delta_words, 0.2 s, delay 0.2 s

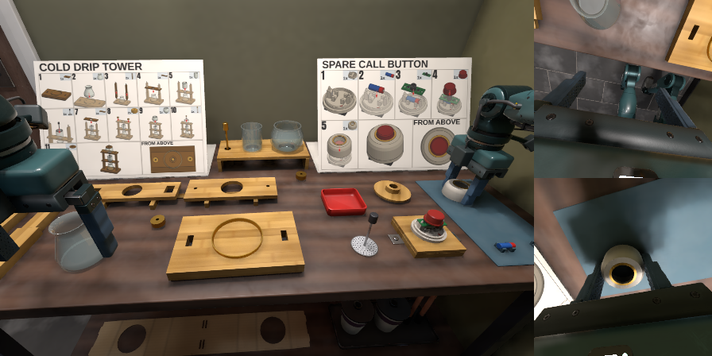R 451 350 468, 0 100 0, 5 0 -100, 57. L -254 234 201, 0 100 0, 100 0 5, 110. Base. Camera 366, 0 56 83, 100 0 0

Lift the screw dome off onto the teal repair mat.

R down 1 open 17 L right 0 B500500500
